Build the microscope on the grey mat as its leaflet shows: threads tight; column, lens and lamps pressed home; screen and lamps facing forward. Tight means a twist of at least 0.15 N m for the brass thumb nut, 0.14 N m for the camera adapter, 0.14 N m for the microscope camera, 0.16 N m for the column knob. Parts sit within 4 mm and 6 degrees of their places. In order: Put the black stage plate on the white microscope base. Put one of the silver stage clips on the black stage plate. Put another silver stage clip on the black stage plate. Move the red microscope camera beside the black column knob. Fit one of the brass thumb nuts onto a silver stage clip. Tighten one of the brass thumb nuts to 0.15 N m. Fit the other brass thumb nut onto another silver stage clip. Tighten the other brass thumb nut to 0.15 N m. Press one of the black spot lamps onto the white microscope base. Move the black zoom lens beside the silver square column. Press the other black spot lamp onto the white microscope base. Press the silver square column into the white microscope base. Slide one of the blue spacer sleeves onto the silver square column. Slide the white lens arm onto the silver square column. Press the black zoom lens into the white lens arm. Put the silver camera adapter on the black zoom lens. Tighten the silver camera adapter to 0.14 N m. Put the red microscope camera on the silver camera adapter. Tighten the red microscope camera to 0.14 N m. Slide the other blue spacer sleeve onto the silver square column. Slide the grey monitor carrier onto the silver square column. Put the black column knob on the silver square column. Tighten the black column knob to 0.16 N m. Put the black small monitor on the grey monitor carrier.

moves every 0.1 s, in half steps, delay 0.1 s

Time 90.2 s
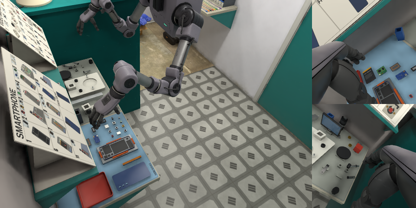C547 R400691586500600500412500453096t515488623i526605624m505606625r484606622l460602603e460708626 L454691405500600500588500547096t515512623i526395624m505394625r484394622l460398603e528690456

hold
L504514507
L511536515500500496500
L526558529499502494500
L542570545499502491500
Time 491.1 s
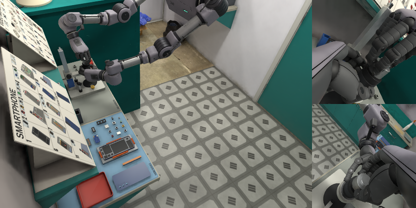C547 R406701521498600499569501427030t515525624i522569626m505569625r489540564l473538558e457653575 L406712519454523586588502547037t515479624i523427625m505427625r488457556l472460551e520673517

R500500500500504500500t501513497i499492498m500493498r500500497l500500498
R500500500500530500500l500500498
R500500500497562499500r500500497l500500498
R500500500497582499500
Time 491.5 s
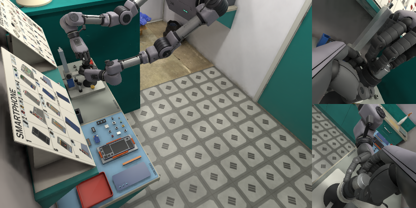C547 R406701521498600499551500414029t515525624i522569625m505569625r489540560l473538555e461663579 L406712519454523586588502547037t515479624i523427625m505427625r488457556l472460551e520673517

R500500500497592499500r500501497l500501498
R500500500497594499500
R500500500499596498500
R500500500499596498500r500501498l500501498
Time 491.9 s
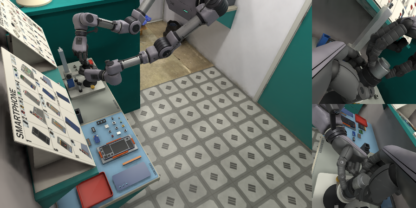C547 R406701520499600499482499402029t515525624i522569625m505569625r488541558l473539553e475678581 L406712519454523586588502547037t515479624i523427625m505427625r488457556l472460551e520673517

R500500500498598501500
R500500500500596500500t501507499i500496499m500496499r500500499l500500499
R500500500500586500500t499500500i500499500m500499500r500499501l500499501
R500500500501550502500t500499500i500501500m500501500
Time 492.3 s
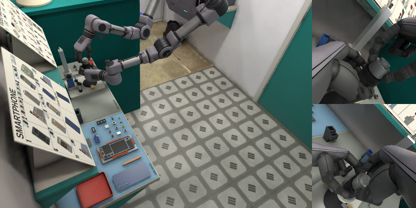C547 R406701520498600498423498436030t515525624i523570625m505570626r488541556l473539552e490682574 L406712519454523586588502547037t515479624i523427625m505427625r488457556l472460551e520673517

Rt500499500
Rt500499500i500501500m500501500
Rt500499500i500501500m500501500
Rt500495500i500505500m500505500r500500501l500500501
Ri501506500r500499504l500500503
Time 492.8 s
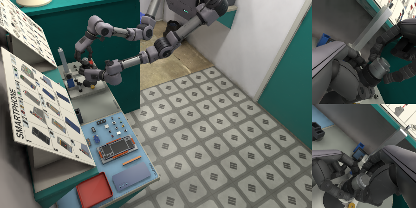C547 R406701520498600499419497442034t515523624i523572626m505571626r488541557l473538553e492682573 L406712519454523586588502547037t515479624i523427625m505427625r488457556l472460551e520673517

Ri500504500r500499506l500499505
Ri500501500r500499506l500499505
Ri500499500r500500505 Lt501469490
Rl500500502
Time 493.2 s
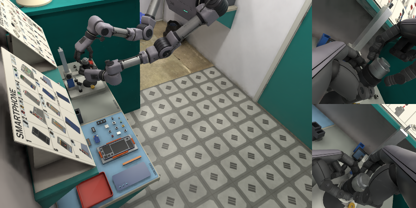C547 R406701520498600499419498442043t515519624i523577626m505576626r489540564l473537558e492682573 L406712519454523586588502547037t515479624i523427625m505427625r488457556l472460551e520673517

hold
hold
hold
R500500500499462498500
R500502500499424498500
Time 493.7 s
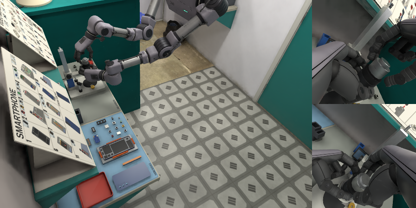C547 R407702520498600499421498439043t515518624i523576626m505576626r489540566l473537559e490682574 L407712519454523586588502547037t515479624i523427625m505427625r488457556l472460551e520673517

R499498503499412498500
R501498502499408498500
R498498501497408499500
R497500502497410499500
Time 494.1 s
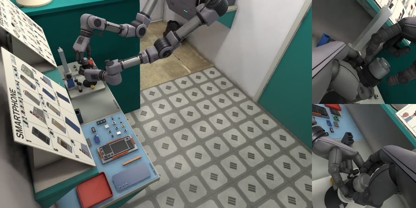C547 R407702521499600498476498403043t515518624i523576626m505576626r489540566l473537559e475678582 L406712519454523586588502547037t515479624i523427625m505427625r488457556l472460551e520673517

R498500501499412498500
R498498501499412498500t500502500i500497500m500497500
R498496501497418499500t500505500i499494500m500494500
R497498499499428498500
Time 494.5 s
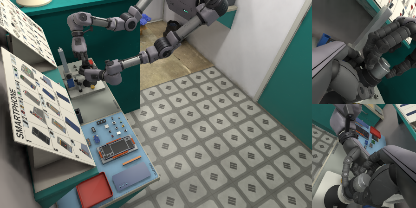C547 R406702521501600498541498409041t515519624i523574626m505574626r489540566l473537559e461663580 L406712519454523586588502547037t515479624i523427625m505427625r488457556l472460551e520673517

R498500501500444500500t500505500i499494500m500494500
R500496500500472500500t500504500i499494500m500494500
Rt500504500i500498500m500499500
R500500500500502500500t500504499i500497499m500498499
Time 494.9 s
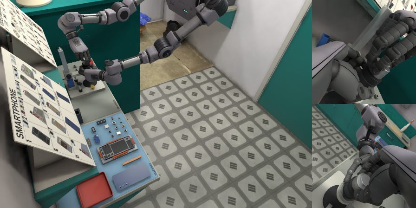C547 R406701521502600498568497427031t515523625i522569626m505569626r489540566l473537559e455651576 L407712519454523586588502547037t515479624i523427625m505427625r488457556l472460551e520673517

Rt501509498i500496499m500496498r500501498l500500498
Rt501513497i499493498m500493497r500500497
Rl500500497
Rt501514497i499492498m500492498r500500497
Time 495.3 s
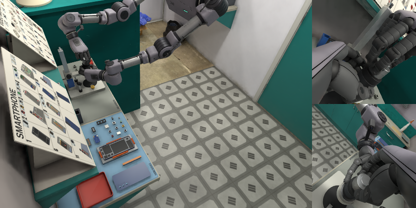C547 R406702521502600498567497426030t515524624i522568626m505569625r489540564l473537558e456652576 L406712519454523586588502547037t515479624i523427625m505427625r488457556l472460551e520673517

R500500500500512500500r500500497l500500498
R500500500502538499500l500500498
R501500502502562499500t502514497r500500497l500500498
R501500502502578499500
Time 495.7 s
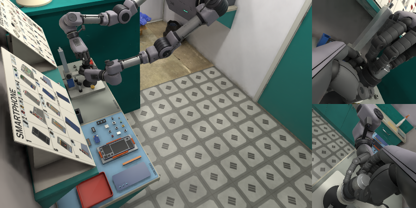C547 R406701520502600498552498415029t514524624i522568625m505568626r489540560l473538555e461663579 L406712519454523586588502547037t515479624i523427625m505427625r488457556l472460551e520673517

R500500500502592499500r500501497l500501498
R500500500501602497500
R500502500501606497500
R500502500503610498500t502508498i500496499m500495498
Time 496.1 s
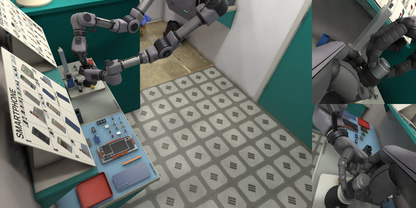C547 R406701520502600498483498401029t514524624i522568626m505568626r488541557l473538553e476679581 L406712519454522586588502547037t515479624i523427625m505427625r488457556l472460551e520673517

R501500502504608500500t500501500i500499500m500499500r500500501l500500501
R503500501503592501500t500499500i500501500m500501500
R503500501503550505500
R503502501504502507500t500499500m500500499
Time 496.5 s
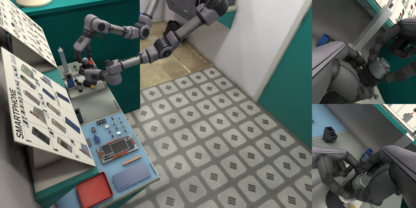C547 R406701520501600497423499436032t514524625i523570626m505571626r488541558l473538554e490682574 L406712519454523586588502547037t515479624i523427625m505427625r488457556l472460551e520673517

R500502500503452505500t500498500i500500499
R498502501504420502500t500495500i500503500m500503500
R500500500504408502500t500494500i501506500m500507500r500499503l500499502
R500500500501406502500t500496500i501506500r500499505l500499504 Lt503470491i500512498
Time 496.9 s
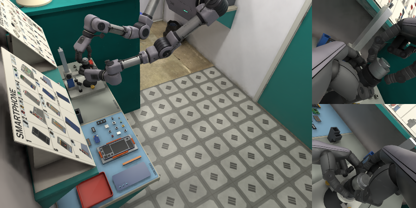C547 R406701521498600499453498412037t514521625i523573626m505572626r488541558l473538554e481681579 L406712519454523586588502547037t514479624i523427625m505427625r488457556l472460551e520673517

R500500500500406500500i500503500m500503499r500499506l500499504
R498500501500406500500i500499500m500499500r500500505l500500503
R500498500500406500500m500498500l500500502
R498498501500410500500t501504500i500497500m500497500r500500502
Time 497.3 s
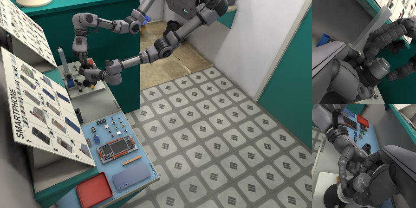C547 R406702521498600499520499402044t514518624i523576626m505577626r489540565l473537558e466670581 L407712519454523586588502547037t515479624i523426625m505427625r488457556l472460551e520673517

R497498499500420500500t501506500i500495500m500494500l500500501
R499498498502428499500i499494500
R500498500502466499500t500505500i499494500m500494500
R500498500500522500500t500504500i499494500m500494500
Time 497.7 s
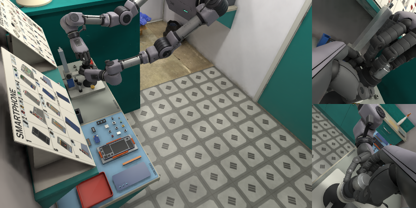C547 R406701520499600499569500428033t515523625i523571626m505571626r489540566l473537559e457653575 L406712519454523586588502547037t515479624i523427625m505427625r488457556l472460551e520673517

R504502502499560498500t500499500i500499500m500494500
R501502502499576498500t501504499i500497499m500498499
R501502502499586498500t502510498i500495499m500497498r500500498l500500498
R501502502497592499500t502514497i499493498m500494497r500500497
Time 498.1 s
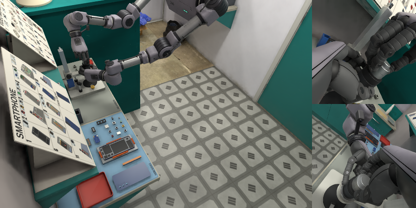C547 R406701520499600499531499405031t515523625i522569626m505569626r489540566l473537559e466671581 L406712519454523586588502547037t515479624i523427625m505427625r488457556l472460551e520673517

R501502502497596499500l500500497 Lt502469490i500512497
R500502500499592498500t501513497i499492498m500492497r500500497
R502500499499594498500t501510498i499493499m500494498l500500498
R503500501500594500500t500504500i500498500m500498500r500500499l500500501
